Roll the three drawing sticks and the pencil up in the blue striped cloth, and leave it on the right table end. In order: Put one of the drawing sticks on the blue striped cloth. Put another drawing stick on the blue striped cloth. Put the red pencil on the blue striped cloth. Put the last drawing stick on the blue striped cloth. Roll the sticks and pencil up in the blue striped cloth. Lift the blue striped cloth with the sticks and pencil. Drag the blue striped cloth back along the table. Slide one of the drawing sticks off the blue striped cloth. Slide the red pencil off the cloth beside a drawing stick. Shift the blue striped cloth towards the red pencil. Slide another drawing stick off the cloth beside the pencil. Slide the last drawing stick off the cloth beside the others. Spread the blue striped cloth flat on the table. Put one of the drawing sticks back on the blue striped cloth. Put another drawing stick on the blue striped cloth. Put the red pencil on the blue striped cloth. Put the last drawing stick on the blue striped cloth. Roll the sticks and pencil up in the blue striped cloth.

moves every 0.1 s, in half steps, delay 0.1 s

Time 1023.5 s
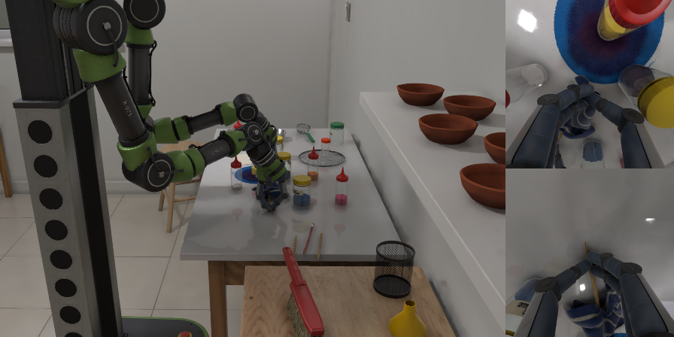C522 R511673616499600500400499504000t500493645i512505646m488508646e432617557 L508663668500600500589500546000t500502641i512497643m488493645e408621646

hold
hold
hold
hold
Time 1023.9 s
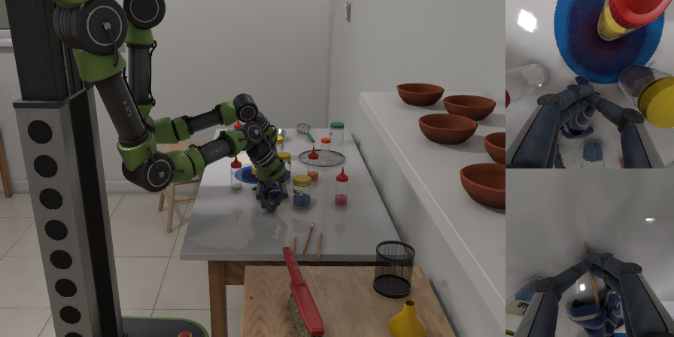C522 R511673616499600500400499504000t500493645i512505646m488508646e432617557 L508663668500600500589500546000t500502641i512497643m488493645e408621646

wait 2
R496502495
R496502493
R497502487
R499502480
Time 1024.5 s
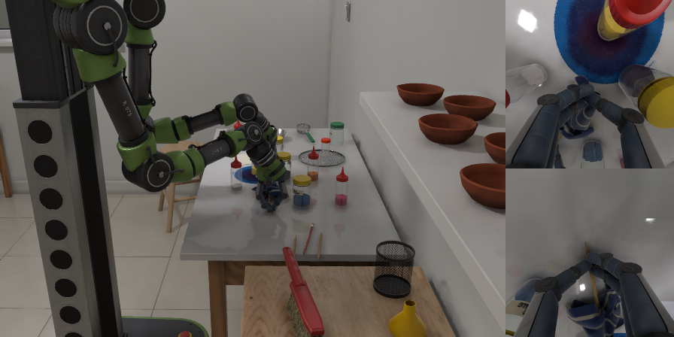C522 R511673616499600500400499504000t500493645i512505646m488508646e432617557 L508663668500600500589500546000t500502641i512497643m488493645e408621646

R500502474502498499500
R500502472
R499502470
R497502471
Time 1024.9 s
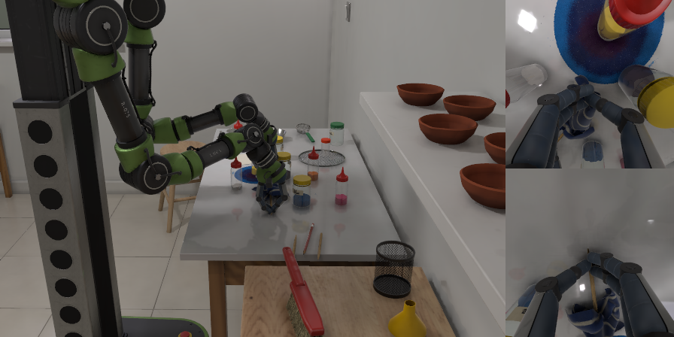C522 R511673612500600500400500504000t500494645i512505646m488507645e430618554 L508663668500600500589500546000t500502641i512497643m488493645e408621646

R498500473500498500500m500499500
R500500472
R500500472499498498500t500501500
R500502472
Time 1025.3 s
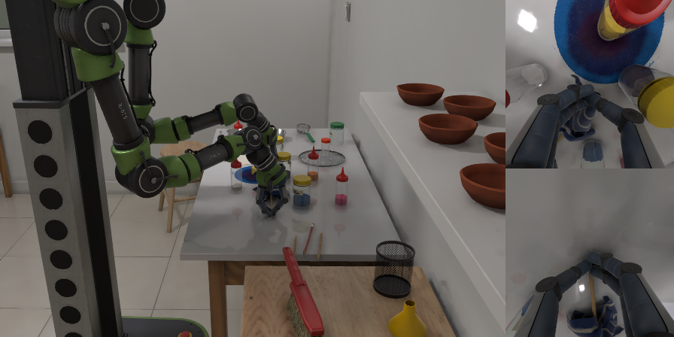C522 R511673607500600500400500503000t500494644i512505646m488506645e428619552 L508663668500600500589500546000t500502641i512497643m488493645e408621646

R498502473
R498502473500498500500
R498502476
R499502480
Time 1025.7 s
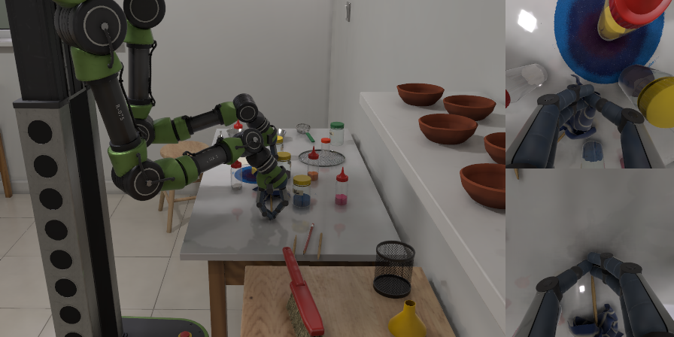C522 R511673603500600500400500502000t500495644i512505646m488506645e426620549 L508663668500600500589500546000t500502641i512497643m488493645e408620646

R499502486
hold
hold
hold
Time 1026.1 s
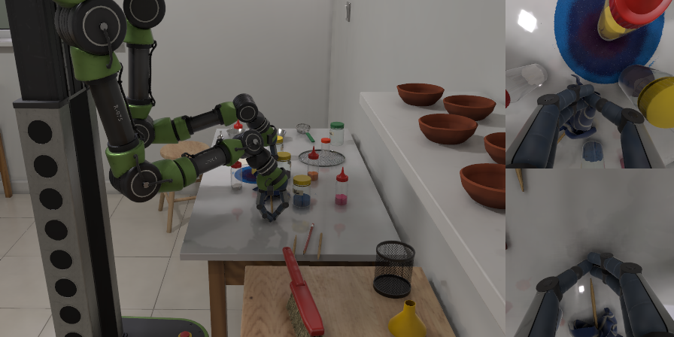C522 R511673600500600500400500501000t500495644i512505646m488506645e425620548 L508663668500600500589500546000t500502641i512497643m488493645e408620646

hold
hold
hold
hold
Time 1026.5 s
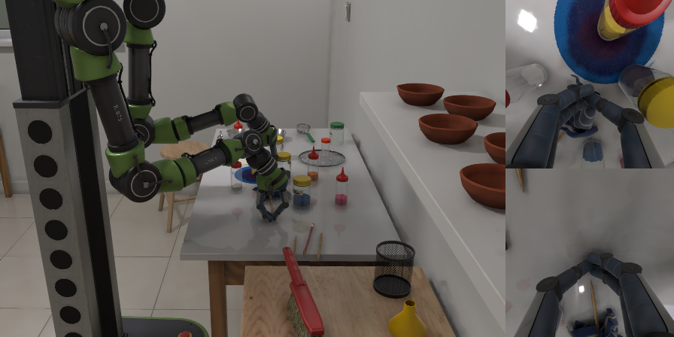C522 R511673600500600500400500501000t500495644i512505646m488506645e425620548 L508663668500600500589500546000t500502641i512497643m488493645e408621646

hold
hold
hold
hold
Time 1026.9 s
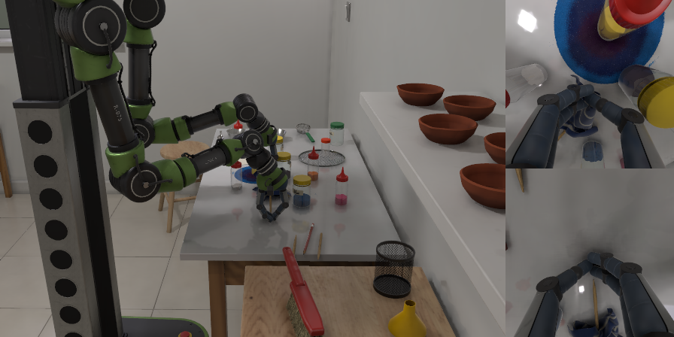C522 R511673600500600500400500501000t500495644i512505646m488506645e425620548 L508663668500600500589500546000t500502641i512497643m488493645e408621646

hold
hold
hold
hold
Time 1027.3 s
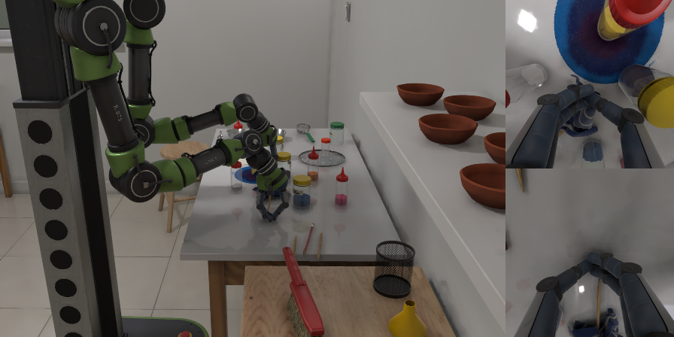C522 R511673600500600500400500501000t500495644i512505646m488506645e425620548 L508663668500600500589500546000t500502641i512497643m488493645e408621646

hold
hold
hold
hold
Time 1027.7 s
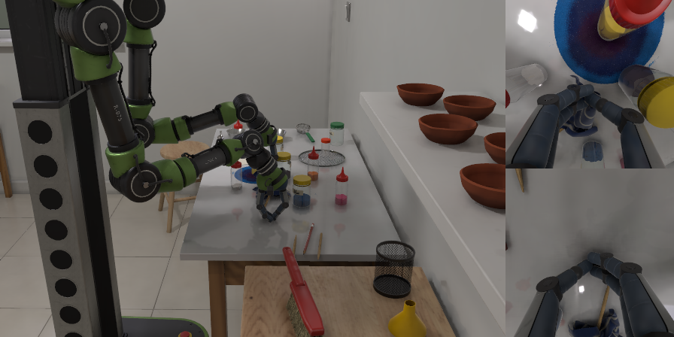C522 R511673600500600500400500501000t500495644i512505646m488506645e425620548 L508663668500600500589500546000t500502641i512497643m488493645e408621646

hold
hold
hold
hold
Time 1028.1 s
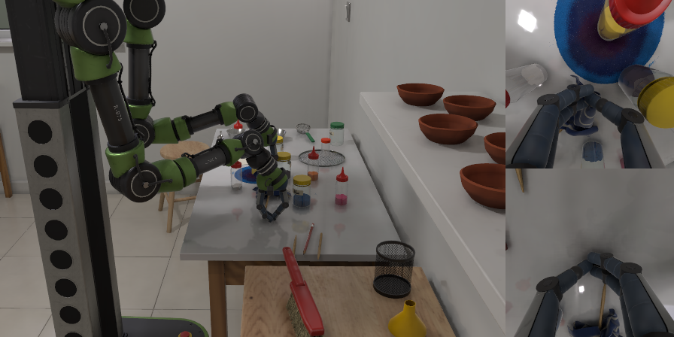C522 R511673600500600500400500501000t500495644i512505646m488506645e425620548 L508663668500600500589500546000t500502641i512497643m488493645e408621646

hold
hold
hold
hold
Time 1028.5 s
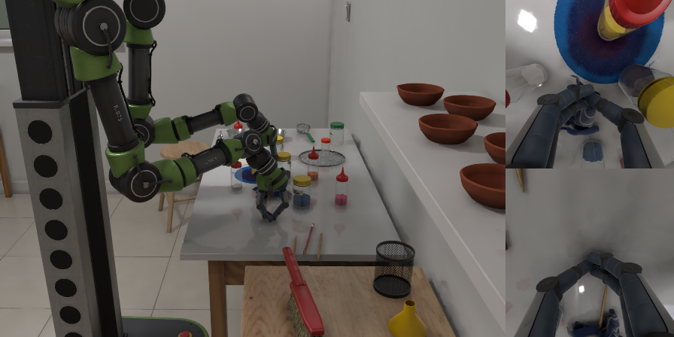C522 R511673600500600500400500501000t500495644i512505646m488506645e425620548 L508663668500600500589500546000t500502641i512497643m488493645e408621646

hold
hold
hold
hold
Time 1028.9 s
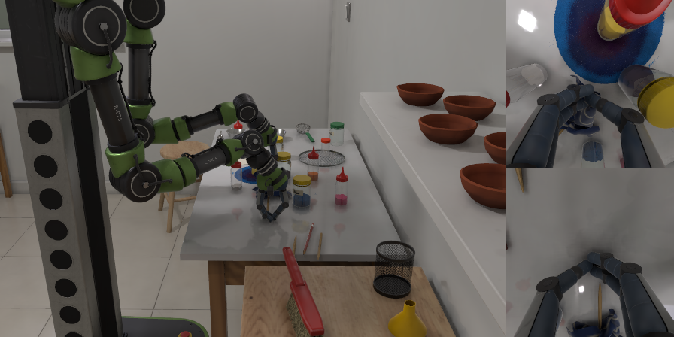C522 R511673600500600500400500501000t500495644i512505646m488506645e425620548 L508663668500600500589500546000t500502641i512497643m488493645e408621646

hold
hold
hold
hold
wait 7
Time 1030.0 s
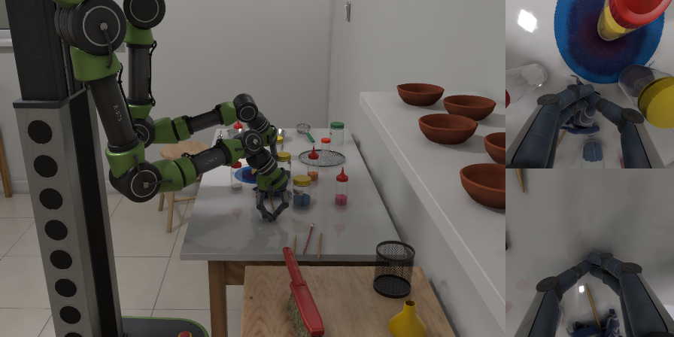C522 R511673600500600500400500501000t500495644i512505646m488506645e425620548 L508663668500600500589500546000t500502641i512497643m488493645e408621646

R499496498
R499494498t500497501i500503501m500503501
R499490498t500492501i500507501m500506501
R499488498t500490501i500509501m500508501
R499490498
R499494498t500495500i500505500
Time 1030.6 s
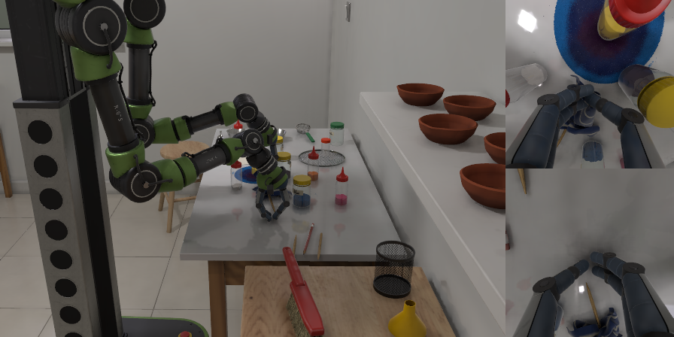C522 R511672600500600500400500501005t500489645i512510647m488511646e425620548 L508663668500600500589500546000t500502641i512497643m488493645e408621646

Rm500502500
Ri500501500
hold
hold
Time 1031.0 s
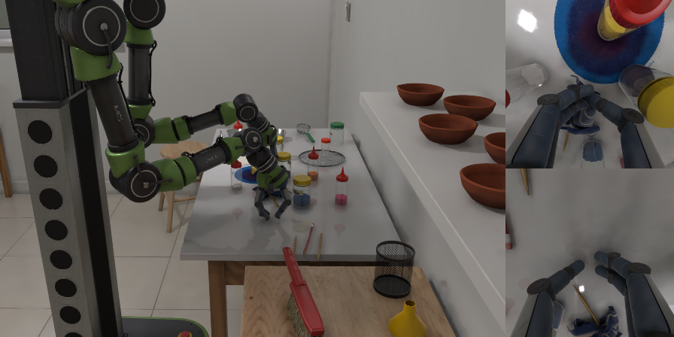C522 R512672600500600500400500501014t500484645i512515647m488515646e425620548 L508663668500600500589500546000t500502641i512497643m488493645e408621646

hold
hold
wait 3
R499498498 L498500494
R497496497 L498502488500502500500
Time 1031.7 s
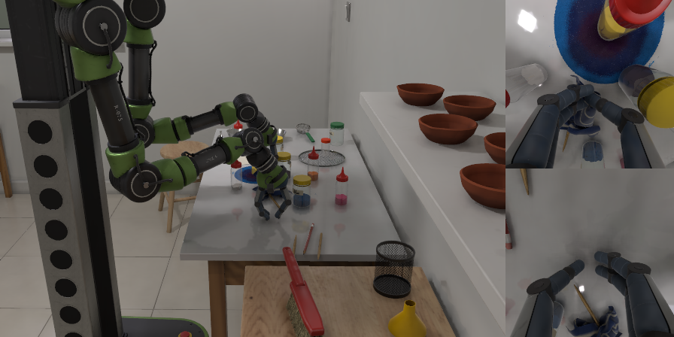C522 R512672600500600500400500501014t500484645i512515647m488515646e425620548 L508663668500600500589500546000t500502641i512497643m488493645e408621646

R496492495 L498504481500506500500
R496490493 L498506476502508499500
R495490491 L499506467502512499500
R497490490 L497508461499512498500
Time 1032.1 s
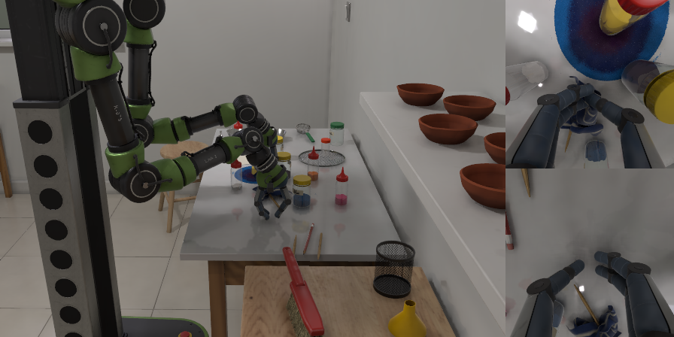C522 R511671600500600500400500501014t500484645i512515647m488515646e425620547 L508664665500600500590500544000t500502641i512497643m488493645e407620646

R495490488 L496508457499514498500
R494490487 L496510457499514498500
R493492485 L497508456500514500500
R495496484 L497508456500512500500
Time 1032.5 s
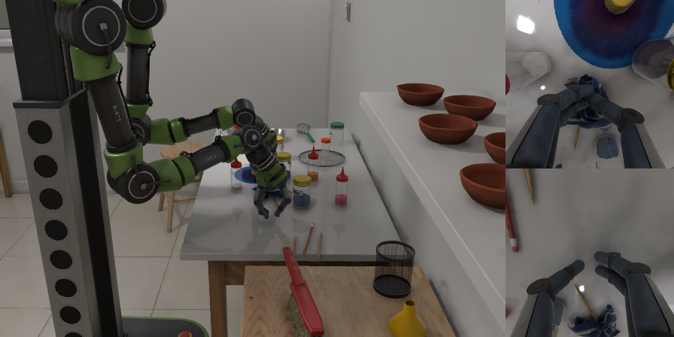C522 R511669598500600500400500502014t500484645i512515647m488515646e424620547 L507665659501600500593499536000t500502641i512497643m488493645e405620647

R496498483 L497510456500512500500
R496498483 L497512456500512500500
R496498483 L497510456500512500500
R495498484500502500500 L496508454499512498500
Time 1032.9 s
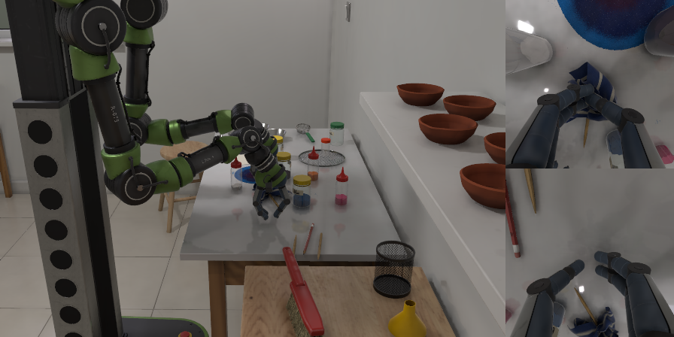C522 R510669595500600500400500501014t500484645i512515647m488515646e423621545 L507667651501600501596499529000t500502641i512497643m488493645e404620648

R495498484 L496506454499510498500
R495500484 L496504454500510500500
R496500483 L496502454500510500500
R496500483500502500500 L496500454500508500500
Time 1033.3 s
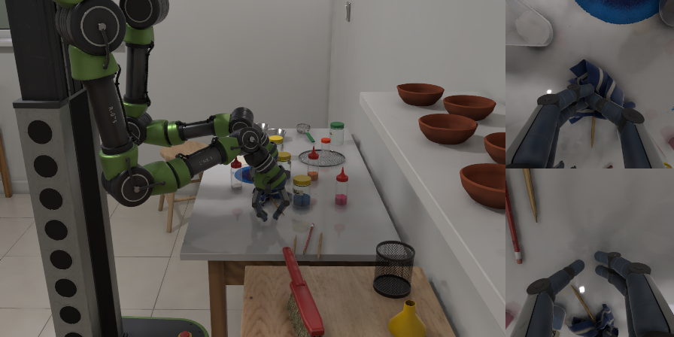C522 R510668592500600500400500502014t500484645i512515647m488515646e421621544 L507669643501600500597499523000t500502641i512497643m488493645e404620650

R496500483 L496500454498508501500
R496500483 L499500454498508501500
R495500484 L499500454500508500500
R495498484 L499498457500508500500
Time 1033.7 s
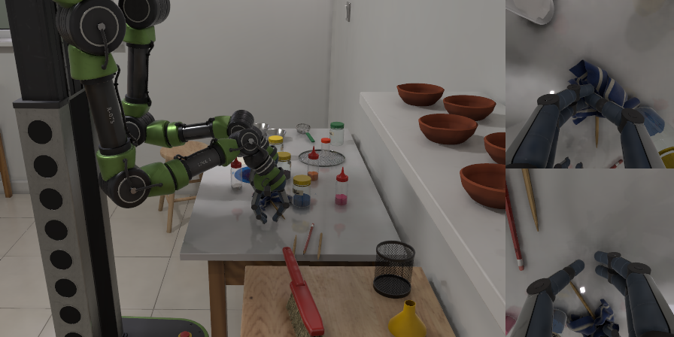C522 R509669589500600500400500503014t500484645i512515647m488515646e420621543 L507669635500600500598500518000t500502641i512497643m488493645e405620651

R493498485500502500500 L498500460499508498500
R495498488 L499500467
R495498491 L498502476500506500500
R496500493 L499500483
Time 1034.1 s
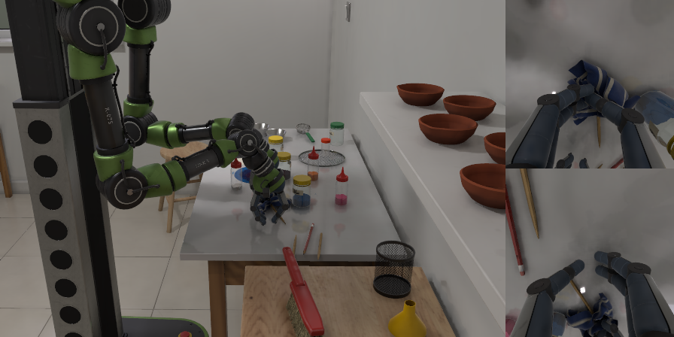C522 R508669587500600500400500504014t500484645i512515647m488515646e418621541 L507669628501600500599499513000t500502641i512497643m488493645e407620652

L498500491
hold
hold
hold
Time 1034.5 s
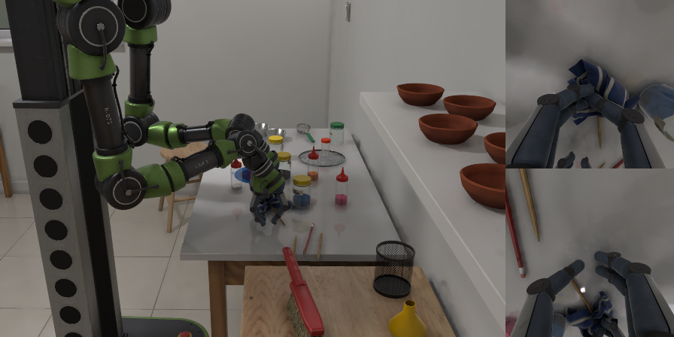C522 R508669586500600500400500504014t500484645i512515647m488515646e418621541 L507670626500600501599499511000t500502641i512497643m488493645e408620652

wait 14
R502498499500498500500 L498498494
R506498498500496500500 L497498487499502498500
R510498497500494500500 L498498478
R513498497500492500500 L498498473500504500500
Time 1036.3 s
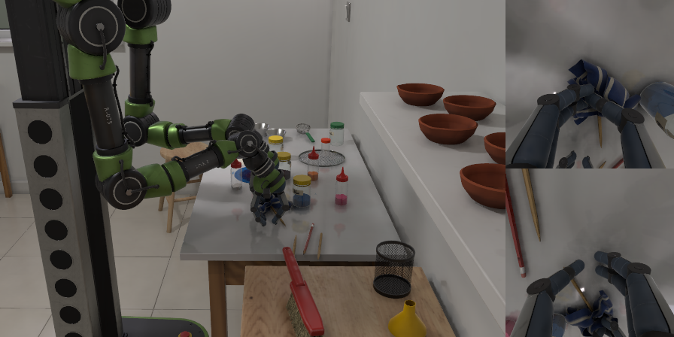C522 R509669586500600500400500503014t500484645i512515647m488515646e418621541 L507669625501600500599499511000t500502641i512497643m488493645e408620652

R516498497500490500500 L499500467
R517498496499490498500 L499500464498504501500
R519498495499490498500 L499500467
R519498495500490500500 L497500468498504501500
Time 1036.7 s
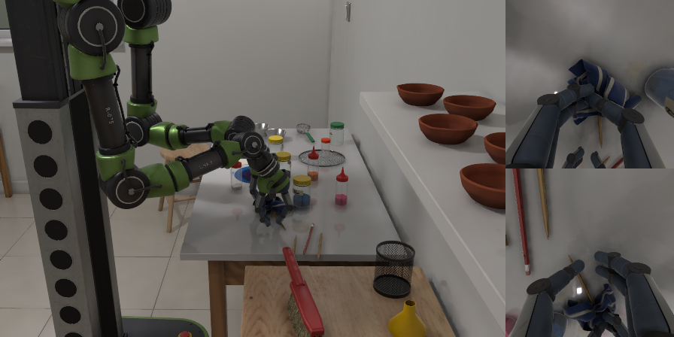C522 R512669585500600499400500497014t500484645i512515647m488515646e420621542 L507670619501600500600499509000t500502641i512497643m488493645e410621652

R517498496500490500500 L497500471500504500500
R515500496502490499500 L499500470
R513500497502492499500 L500498474499502498500
R510498497500494500500 L501498479499502498500
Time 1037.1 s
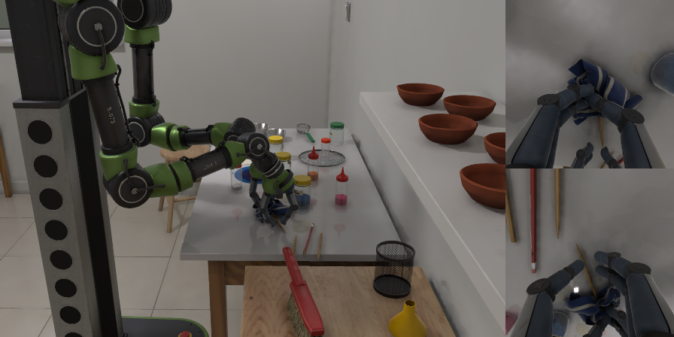C522 R515669584500600500400500491014t500484645i512515647m488515646e422621543 L507670614500600500600500507000t500502641i512497643m488493645e412621652

L500498487
R502498499
hold
hold
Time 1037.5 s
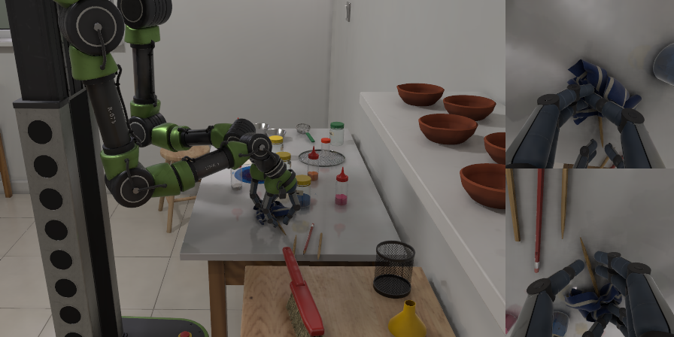C522 R517669584500600499401500489014t500484645i512515647m488515646e423621543 L507670612501600499600499506000t500502641i512497643m488493645e413621652

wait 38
R498500501502498499500
R498500504 L497498503
R499502506500496500500 L498498507
R498502507500494500500 L498498510
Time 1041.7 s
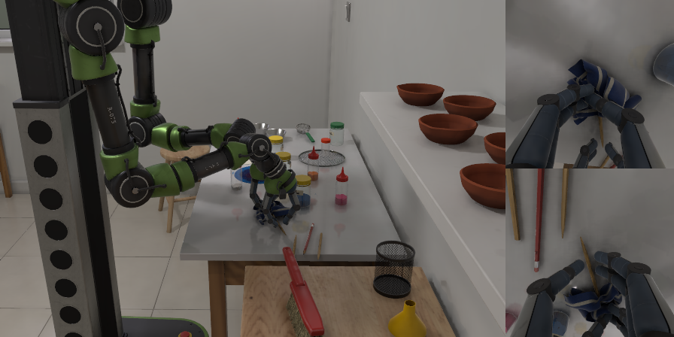C522 R517669584500600500401500488014t500484645i512515647m488515646e422621543 L507670612501600499600499506000t500502641i512497643m488493645e413621652

R499502508500492500500 L497500513500498500500
R498502507500490500500 L497500513
R499502508500490500500 L497498513501498502500
R499502508499492498500 L497498513
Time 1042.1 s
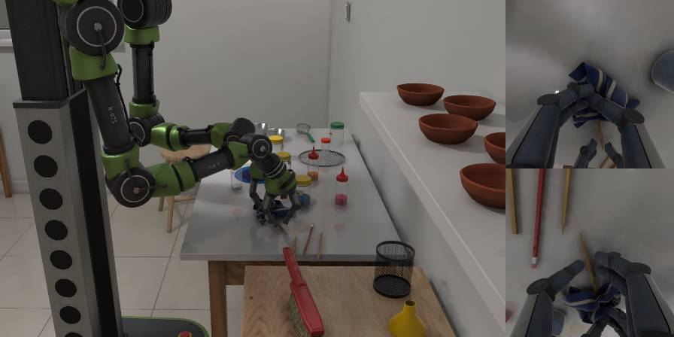C522 R517669586500600500401500483014t500484645i512515647m488515646e423621543 L507670614501600499600499507000t500502641i512497643m488493645e412621652

R499502508502492499500 L497498513
R498502507500492500500 L497498513500498500500
R498502507500492500500 L499498514
R501502507500492500500 L499500514500498500500
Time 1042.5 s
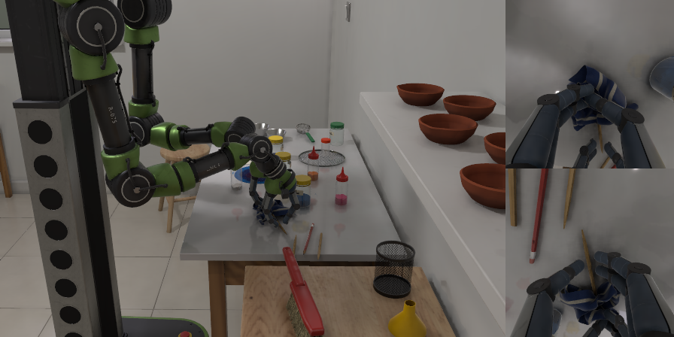C522 R517670587500600500402500478014t500484645i512515647m488515646e423621543 L506669616500600500600500508000t500502641i512497643m488493645e411621652

R501502507502492499500 L497500513
R499502506502492499500 L498500510500498500500
R498502504500494500500 L496500508
R498502504500496500500 L498500507
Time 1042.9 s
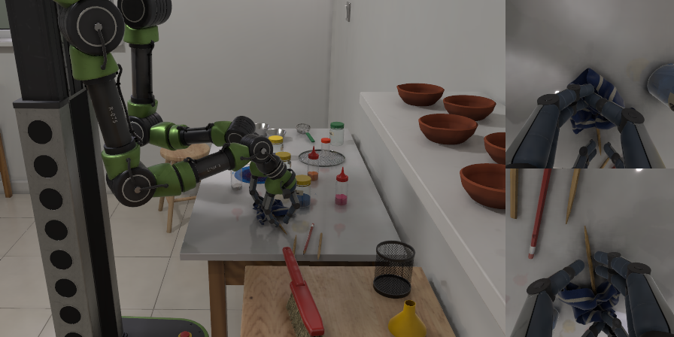C522 R517670588501600500404501474014t500484645i512515647m488515646e423621544 L506670619500600500600500509000t500502641i512497643m488493645e410621652

hold
R498500501500498500500
hold
hold
